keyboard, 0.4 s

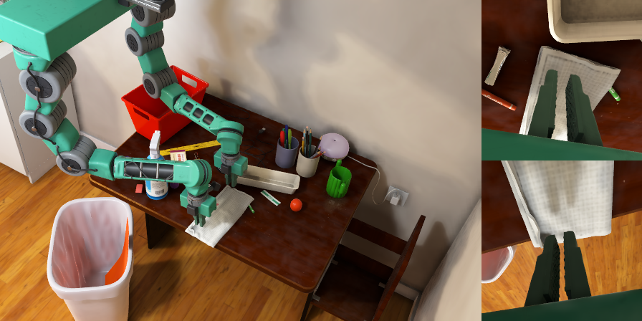R -33 1393 1082, 8 100 -4, 87 -9 -48, 8. L 69 1392 1270, 8 100 -4, 87 -9 -48, 13. Base. Camera 2184, 5 70 71, 100 -7 0

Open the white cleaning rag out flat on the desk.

R> d13 r5 s8 i2 j3 L> d10 r5 s8 i2 j3 x3
